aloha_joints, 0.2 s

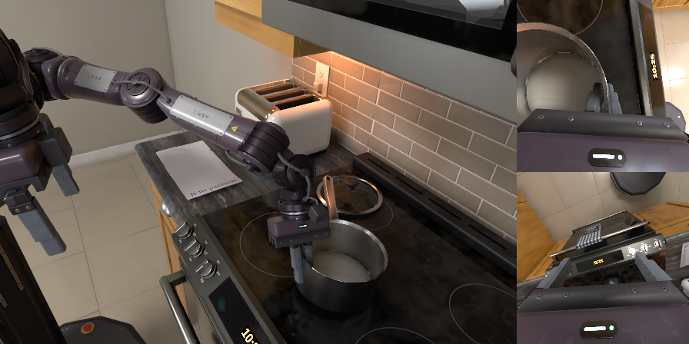R joints 161 35 -129 110 -72 48 126, 442 -171 323, 12 7 -99, -50 87 0, 110. L joints 92 -5 -127 19 -46 46 -99, 745 36 65, 22 -38 -90, -85 -53 2, 8. Torso joints 767. Camera 798 -470 646, -23 80 -56, 96 27 0
[1.604, -0.088, -2.220, 0.326, -0.802, 0.804, -1.734, 0.08, 2.802, 0.612, -2.259, 1.918, -1.263, 0.844, 2.200, 1.00, 0.767]

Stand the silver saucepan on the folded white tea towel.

[1.681, -0.068, -2.194, 0.381, -0.860, 0.790, -1.751, 0.00, 2.806, 0.618, -2.257, 1.927, -1.264, 0.843, 2.204, 1.00, 0.767]
